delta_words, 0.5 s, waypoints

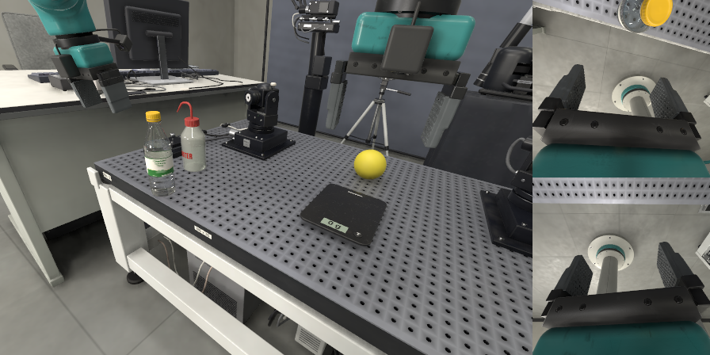R 137 70 279, 0 100 0, 92 0 -39, 94. L -321 127 517, 15 98 12, 86 -7 -50, 94. Camera 914, 4 47 88, 100 -8 0

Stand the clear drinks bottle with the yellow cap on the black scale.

L right 11 away 26 tipaway 19 cw 19 tipright 23
